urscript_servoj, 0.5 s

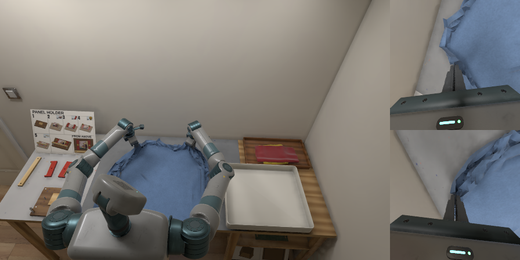R joints 67 20 -60 59 -127 81 -31, 837 -192 78, 29 5 -96, -85 47 -23, 4. L joints 63 20 -54 67 -131 86 -25, 815 185 86, 28 -4 -96, -82 -52 -22, 2. Torso joints 739. Base. Camera -292 -248 1349, 71 3 -70, 5 -100 2
servoj([1.1676, 0.3447, -1.0399, 1.0351, -2.2116, 1.4076, -0.5328]) # right
rq_move(247) # right
servoj([1.1076, 0.3537, -0.9418, 1.1620, -2.2902, 1.5080, -0.4311]) # left
rq_move(251) # left
set_torso([0.739])
set_base([0.000, 0.000, 0.0000])

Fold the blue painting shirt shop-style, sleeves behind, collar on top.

servoj([1.1353, 0.3000, -1.0615, 0.9922, -2.2657, 1.3878, -0.4044]) # right
rq_move(255) # right
servoj([1.0577, 0.3121, -0.9691, 1.1402, -2.3569, 1.4850, -0.2826]) # left
rq_move(253) # left
set_base([0.000, 0.000, -0.0002])
